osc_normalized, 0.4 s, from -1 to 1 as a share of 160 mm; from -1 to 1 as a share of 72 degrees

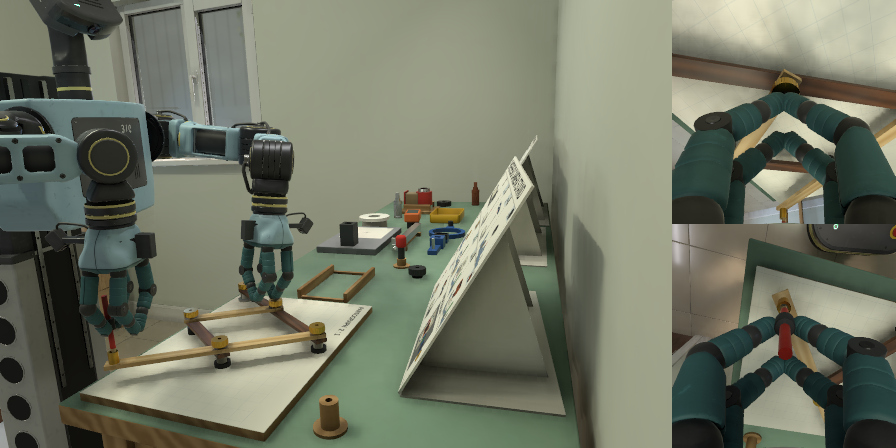R 327 -313 85, -4 0 -100, -8 100 0, 8, tips 18 -11 130, 19 13 130, -19 5 130, -19 -5 130. L 449 -110 58, -8 -14 -99, 82 -58 1, 0, tips 18 5 130, 19 -5 130, -19 -5 131, -19 6 131. Base. Camera 743 -838 326, -22 96 -20, 98 21 -5

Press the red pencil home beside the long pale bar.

[-0.003, -0.002, -0.089, 0.000, 0.000, 0.000, 1.00, 0.000, 0.000, 0.000, 0.000, 0.000, 0.000, 0.000, 0.000, 0.000, 0.000, 0.000, 0.000, 0.000, 0.000, 0.000, 0.000, 0.000, 0.000, 1.00, 0.000, 0.000, 0.000, 0.000, 0.000, 0.000, 0.000, 0.000, 0.000, 0.000, 0.000, 0.000, 0.000, 0.000, 0.000]
